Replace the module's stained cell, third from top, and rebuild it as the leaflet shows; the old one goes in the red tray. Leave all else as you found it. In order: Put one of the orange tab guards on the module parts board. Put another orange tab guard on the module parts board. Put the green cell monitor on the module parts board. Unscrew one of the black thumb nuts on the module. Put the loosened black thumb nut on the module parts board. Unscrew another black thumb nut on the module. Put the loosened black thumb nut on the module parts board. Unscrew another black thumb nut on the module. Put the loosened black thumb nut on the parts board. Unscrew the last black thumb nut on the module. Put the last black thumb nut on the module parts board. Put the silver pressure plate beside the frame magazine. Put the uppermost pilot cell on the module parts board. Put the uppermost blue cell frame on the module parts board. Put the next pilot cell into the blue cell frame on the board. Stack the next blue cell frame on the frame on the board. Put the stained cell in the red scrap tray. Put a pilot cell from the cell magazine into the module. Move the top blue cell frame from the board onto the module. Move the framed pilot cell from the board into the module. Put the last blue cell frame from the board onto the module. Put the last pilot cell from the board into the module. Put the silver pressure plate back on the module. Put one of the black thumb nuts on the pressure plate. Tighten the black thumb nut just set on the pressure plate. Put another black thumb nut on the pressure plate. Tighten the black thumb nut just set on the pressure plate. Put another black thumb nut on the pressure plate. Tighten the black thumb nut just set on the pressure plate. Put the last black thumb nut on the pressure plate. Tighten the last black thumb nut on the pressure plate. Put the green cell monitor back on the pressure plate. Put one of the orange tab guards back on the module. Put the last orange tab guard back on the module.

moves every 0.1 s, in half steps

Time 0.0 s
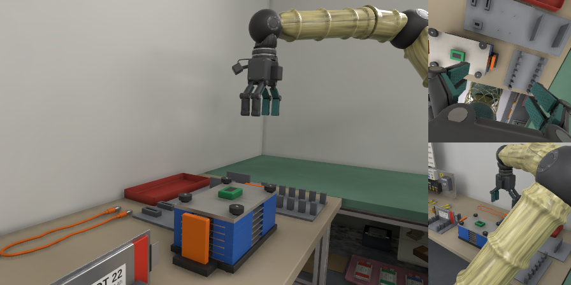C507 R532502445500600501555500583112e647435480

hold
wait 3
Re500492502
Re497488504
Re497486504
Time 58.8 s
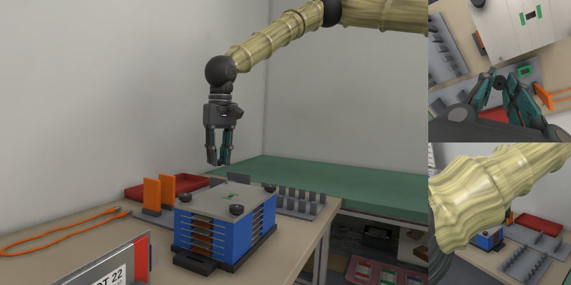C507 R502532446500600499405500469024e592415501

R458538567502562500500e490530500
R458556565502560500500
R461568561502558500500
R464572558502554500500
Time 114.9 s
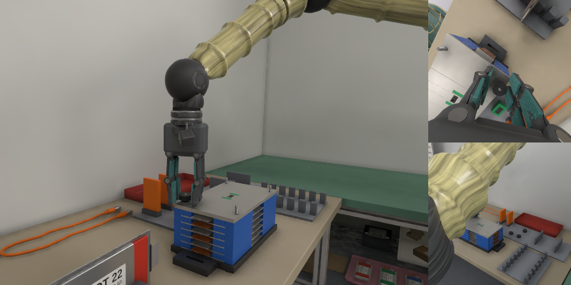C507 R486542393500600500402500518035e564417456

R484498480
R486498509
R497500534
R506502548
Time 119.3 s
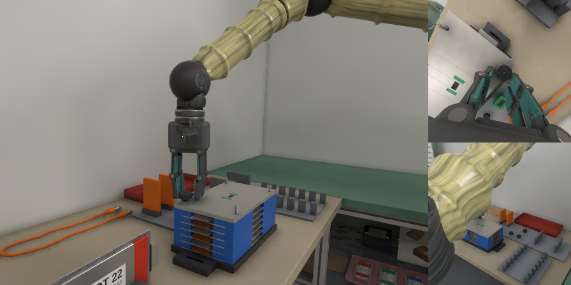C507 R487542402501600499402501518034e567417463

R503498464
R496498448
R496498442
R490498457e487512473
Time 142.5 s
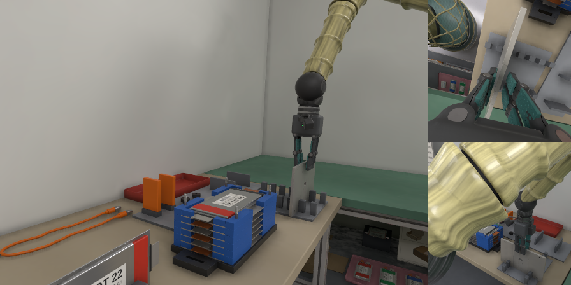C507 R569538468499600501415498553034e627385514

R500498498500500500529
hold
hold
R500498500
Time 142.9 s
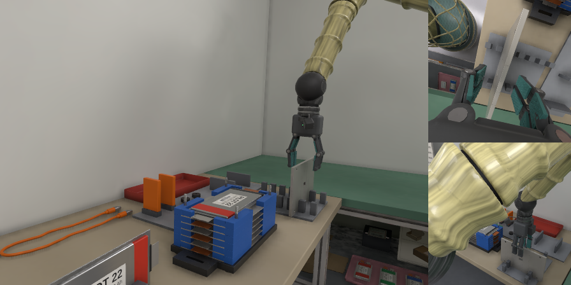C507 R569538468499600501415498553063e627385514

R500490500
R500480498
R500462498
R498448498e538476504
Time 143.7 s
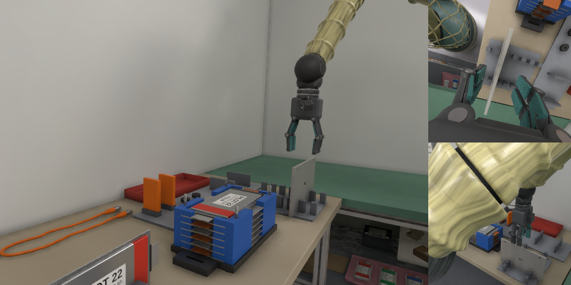C507 R567525466499600501415498553063e632378511

R444498444500498500540e437504467
R431498429498498500540e425508458
R426500424498500500533e418512451
R422504423500500500500e417514446
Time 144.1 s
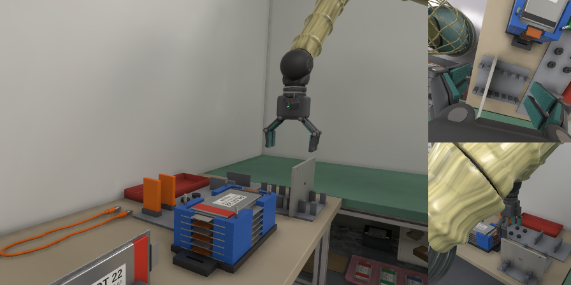C507 R552525450499600501415499552112e616380502

R422510423e417518444
R424516423
R426520424498498502500
R426524424e426536444
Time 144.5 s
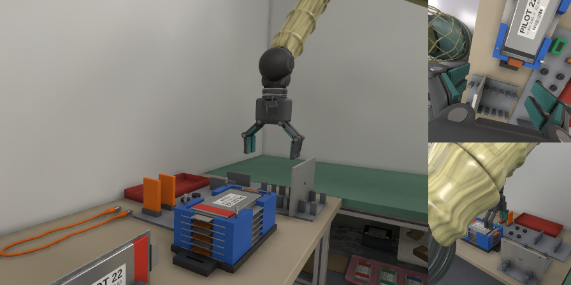C507 R536528433500600501414500551112e598384489

R425530426e428542444
R427532428498500500500e430544443
R432530433e440542445
R439528439e449538451
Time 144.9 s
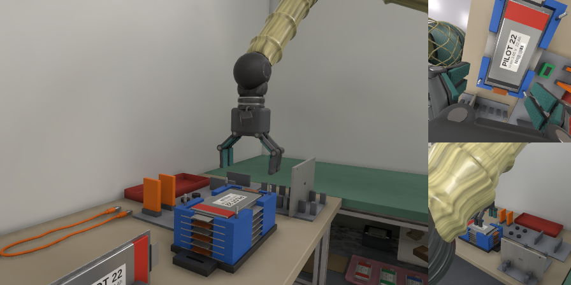C507 R520534417501600500414501551112e583393476

R451522451500498502500e459532459
R462518464e470526469
R476514477e482518480
R486508487e490510490
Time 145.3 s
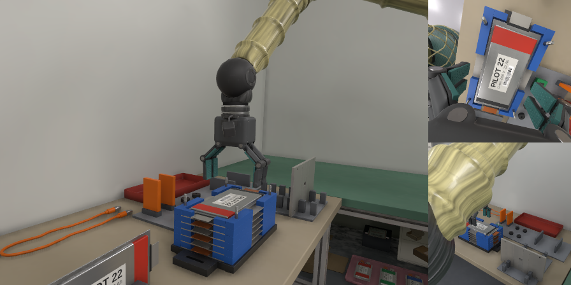C507 R512539409501600500414501550112e576400469

R493502494
R498500498
hold
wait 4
R500500502
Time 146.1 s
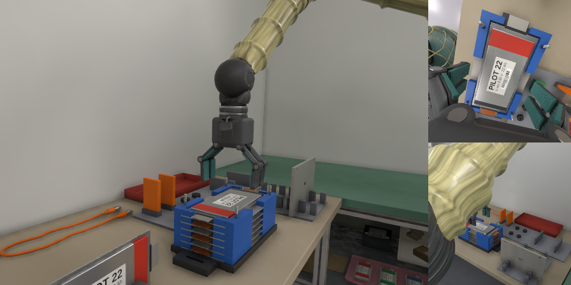C507 R511539408500600500414501550112e575400468

hold
hold
hold
R500506500
R500516500
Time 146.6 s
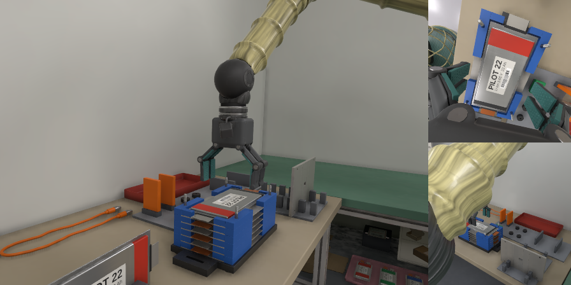C507 R511540408500600500414500550112e575400469

R500530502
R500540502502502500500
R500538502
R500532500500500502500e492522500
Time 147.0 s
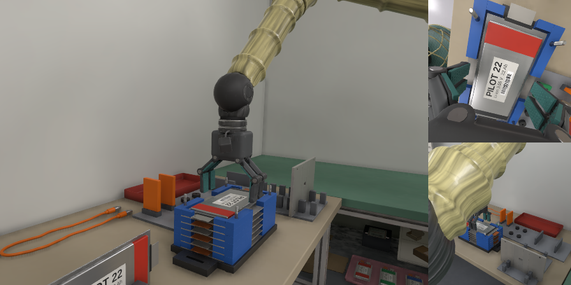C507 R511546409501600500414500551112e572404466

R500522500
R502514500
R500504500
R500502498
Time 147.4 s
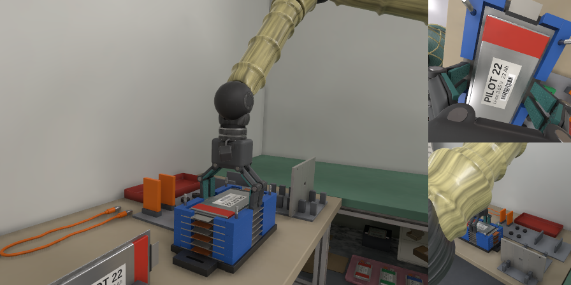C507 R511551409500600500414500551112e572407467

R500500500500500500482
R500500500
hold
hold
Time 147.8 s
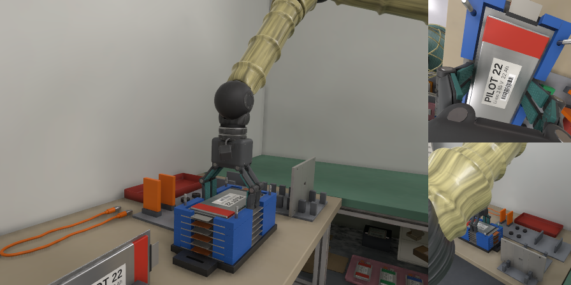C507 R510551409500600500414500551100e572407466

hold
R500502498500500500492
hold
hold
R500490498
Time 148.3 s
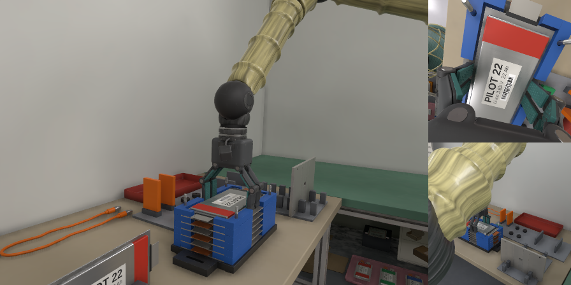C507 R510551409499600500414500551100e572407466

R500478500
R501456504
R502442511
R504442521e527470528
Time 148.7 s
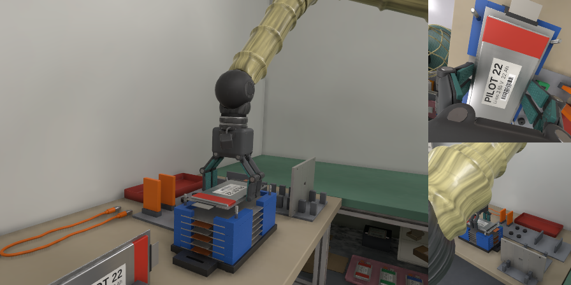C507 R511543410499600500414499551100e575401468

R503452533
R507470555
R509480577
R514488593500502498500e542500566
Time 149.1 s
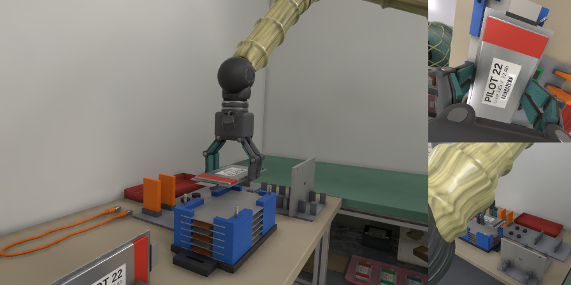C507 R512536422499600500414499551100e582397477

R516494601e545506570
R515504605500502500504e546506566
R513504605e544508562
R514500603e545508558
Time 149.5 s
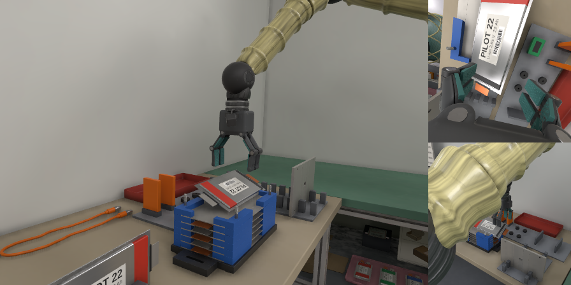C507 R515536445500600500414500552094e592399493

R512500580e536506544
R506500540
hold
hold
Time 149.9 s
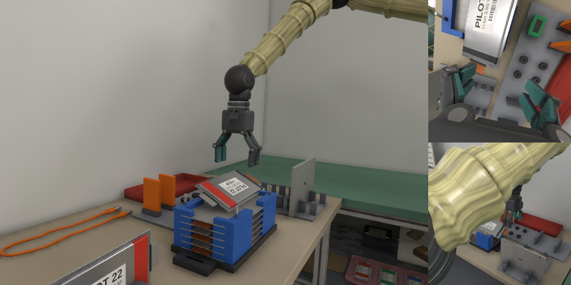C507 R516536456500600500414500552094e597400499

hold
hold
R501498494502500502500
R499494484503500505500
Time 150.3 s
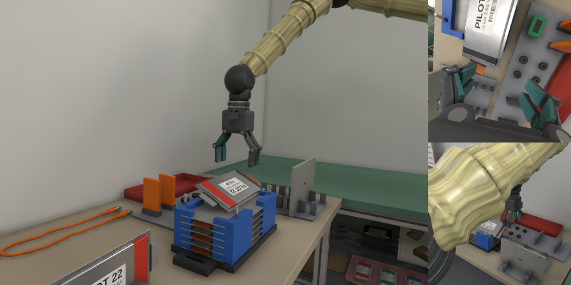C507 R516535455499600500415499552094e597399498

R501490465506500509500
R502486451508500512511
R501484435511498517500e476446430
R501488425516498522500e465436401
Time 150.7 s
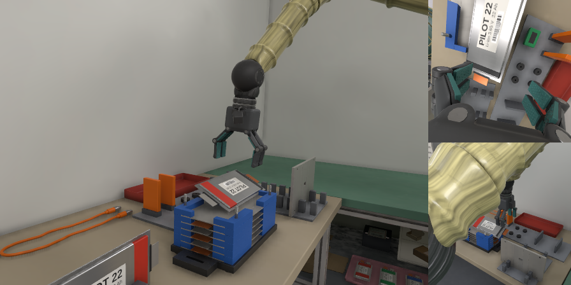C507 R517533445490599506415488551106e593390488

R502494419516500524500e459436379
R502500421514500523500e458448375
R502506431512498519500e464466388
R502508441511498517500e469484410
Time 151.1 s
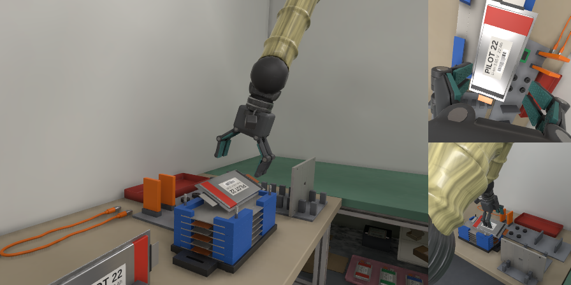C507 R517533428473595517418468548105e584379462

R501508455509500514500
R501504465506500511500
R501502476505500507500
R501502484
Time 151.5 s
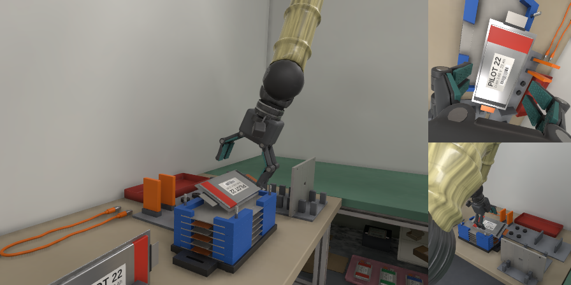C507 R517534421466591521421460546105e581378451

R500502492
hold
hold
hold
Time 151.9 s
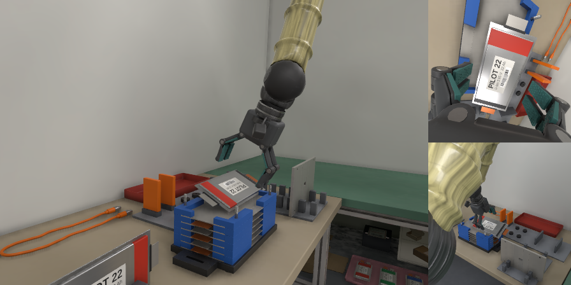C507 R517535419465591522421459546105e580379450

hold
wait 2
R498510502502500502500
R493520505
R486532507500500502500
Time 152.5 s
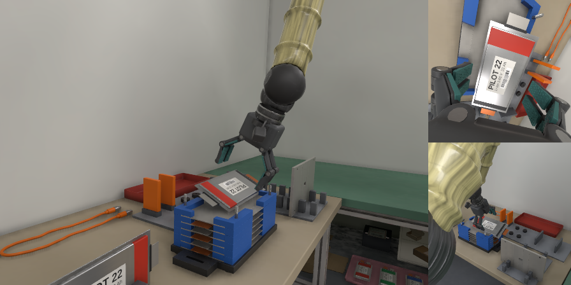C507 R517536419464591522422458546105e579381450

R484538509
R488532508
R493520505
hold
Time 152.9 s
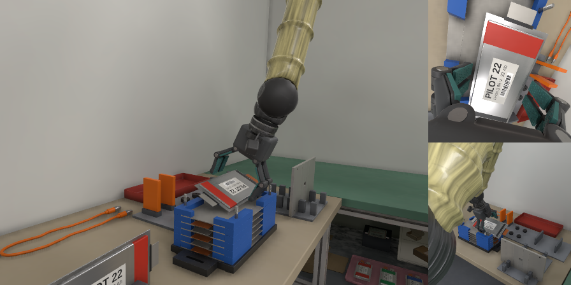C507 R514544421464591522422458546105e575386451

hold
hold
R500500500500500500477
hold
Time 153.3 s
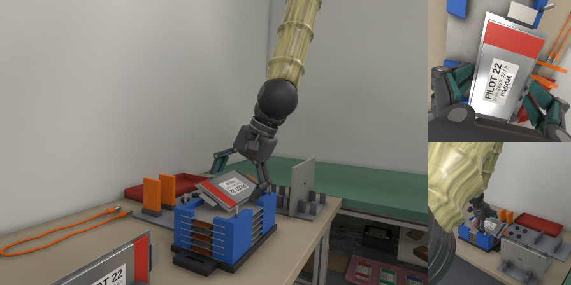C507 R514544421464591522422457546105e575387451

hold
hold
hold
hold
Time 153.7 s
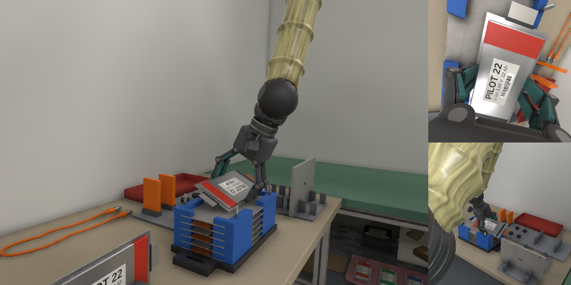C507 R514544421464590522422457546090e575387451

R500490500
R500478500500500500490
R500464500e518474504
R502452502e523468507
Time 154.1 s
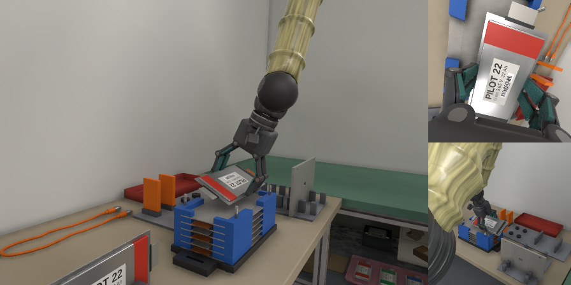C507 R514539422464591522422458546090e577384451

R503452515498500498500
R504458531497500495500
R506466560495502493500
R509476584492502488500e541486570
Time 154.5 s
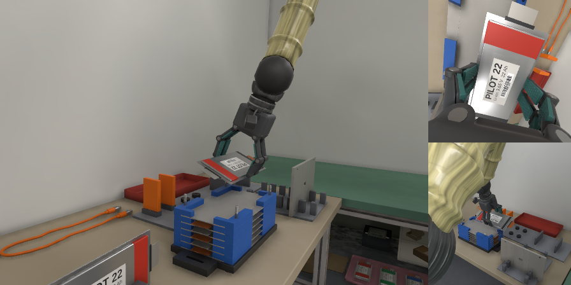C507 R514531429467592520421461547090e584376457

R511486596491500486500e544502595
R512494602491500486500e546518605
R511498604491502486500e549530612
R512502602491502484500e551542612
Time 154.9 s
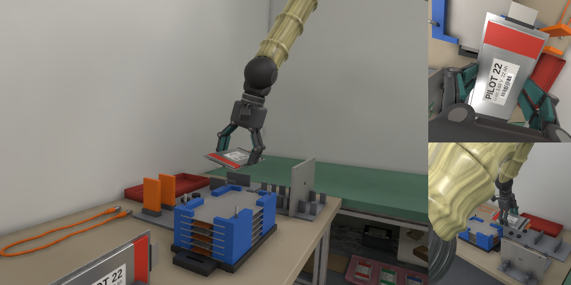C507 R517530454479597513417476550090e594380479

R512508602491502484500e551550608
R510512602491502486500e549554598
R510518600490500488500e542556584
R511526594492500488500e535558570
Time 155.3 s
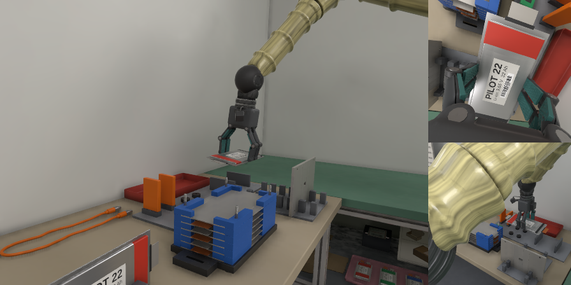C507 R519534476491599505415489552090e605392502

R508532581494502489500e524558554
R506534569494502489500
R507530555496500491500
R506522542497500495500
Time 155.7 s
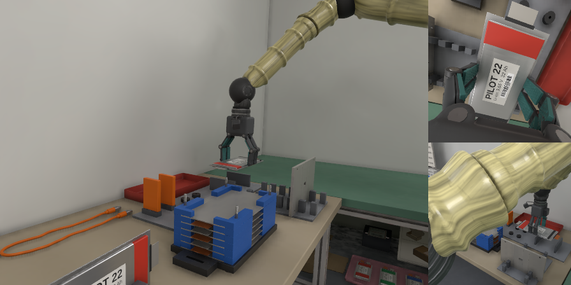C507 R521542491499600501415498553090e609403512

R503514527
R502506513500500498500
R501500504
hold
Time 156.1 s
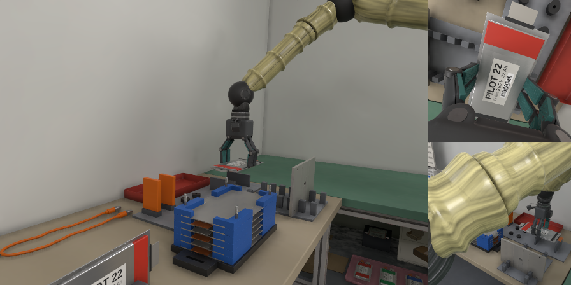C507 R521544494500600500415500553090e609406513

hold
hold
hold
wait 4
R498496498
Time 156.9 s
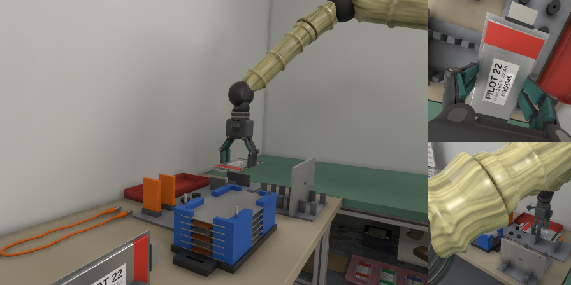C507 R521544494500600500415499553090e609406513

hold
hold
hold
R499500506
R494504519
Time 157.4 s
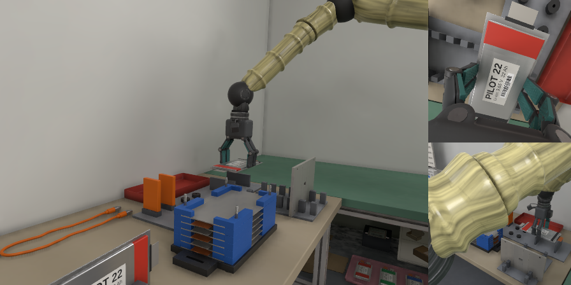C507 R520544494500600501415499553090e609407513

R488512538
R483520554e501538516
R483528556
R484532548500502500500
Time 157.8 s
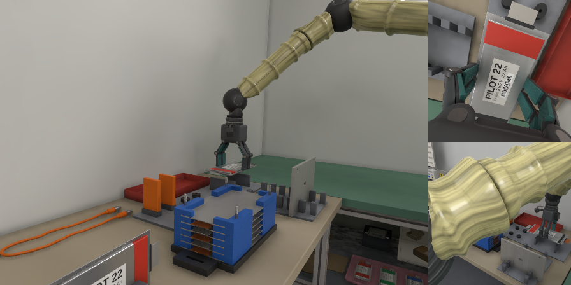C507 R517550506500600500415500553090e609414516

R490530527
R496526509
R500516502
R500512500
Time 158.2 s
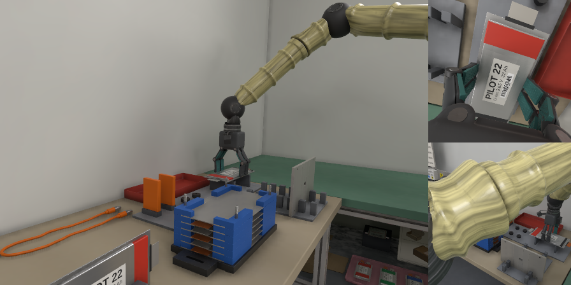C507 R516555509500600500416500554090e607419516

hold
hold
R500500498
hold
R500502498
R500504498
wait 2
R500498500
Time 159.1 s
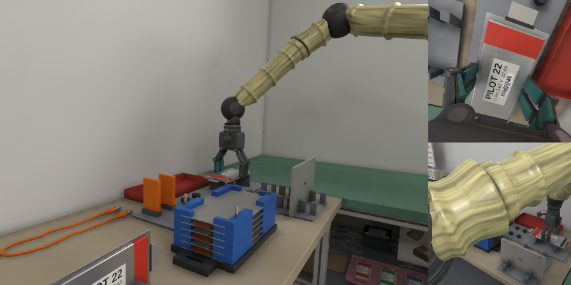C507 R516556509500600500416500554090e606420516

hold
hold
hold
R500498498500500500516
R500500498
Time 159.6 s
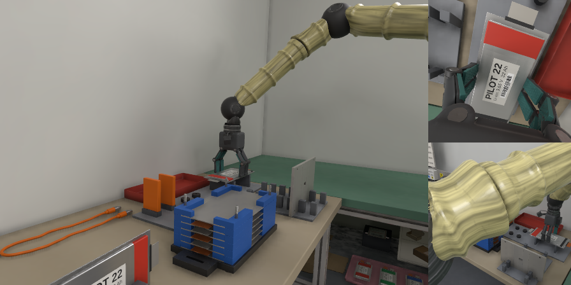C507 R515556509500600500416500554090e606419516

hold
hold
hold
R500494498
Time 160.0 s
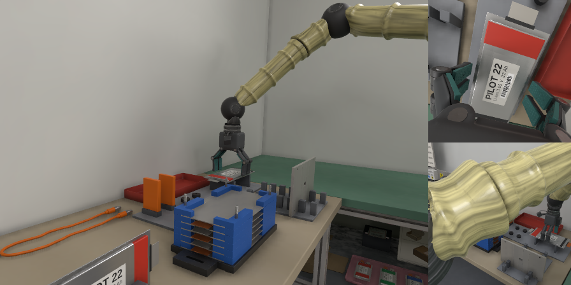C507 R516556509500600500416500554106e606420516

R500488498
R502478492
R502468482
R506464460
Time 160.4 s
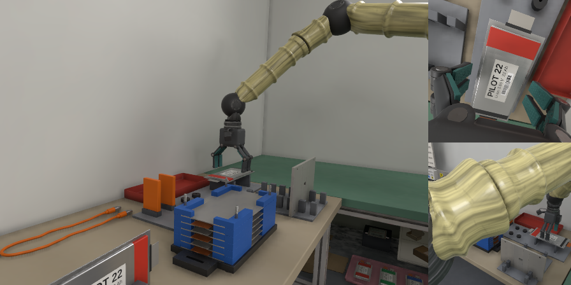C507 R516552507500600500416500553106e607416515

R509462435500498500460
R513464415500498500460e496460481
R514466403500500498460e491460476
R515472397498500498460
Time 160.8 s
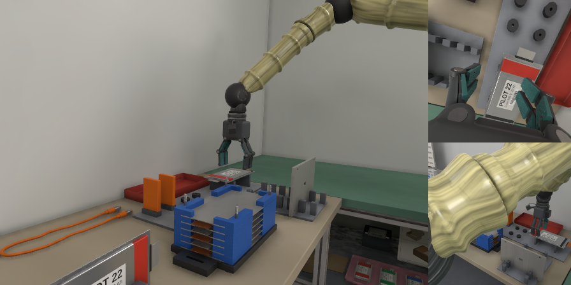C507 R518544490500600500415500553068e606407511

R515474397498498500471
R515474395
R515472395e478462459
R516472393e476464456
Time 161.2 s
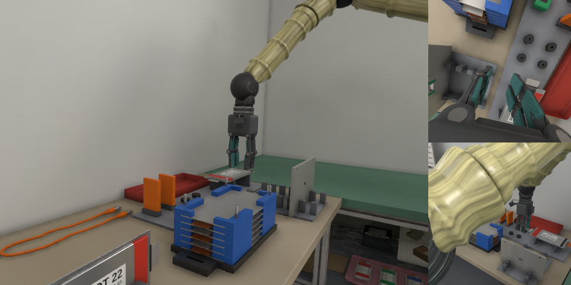C507 R522538468499600500415500552040e602397502

R516476393e475466452
R515478397e474468450
R515482397e472472447
R515486397500498500500e469476443
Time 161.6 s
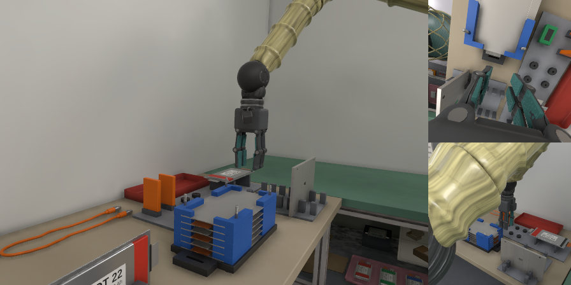C507 R525534447500600500415500552040e596389490

R515494395
R514504401
R513512409
R513516425e467504452
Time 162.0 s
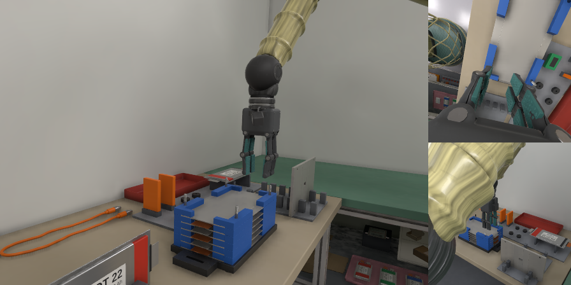C507 R528534425500600501414499551040e587385475

R510514441e474508466
R506512458498498500500e481506474
R504506472
R501502486
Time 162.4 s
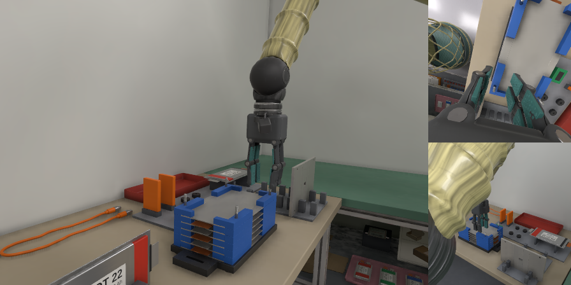C507 R530537414500600500414500551040e583386468

hold
hold
hold
R500500498
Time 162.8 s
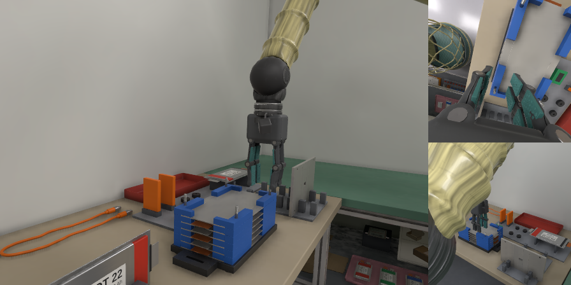C507 R530537413500600500414500551040e583386468

hold
hold
hold
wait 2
R500498500
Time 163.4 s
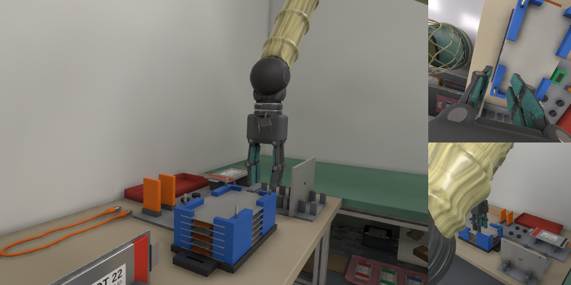C507 R530537412500600500414500551040e583386468

R500496502
hold
hold
R502502498
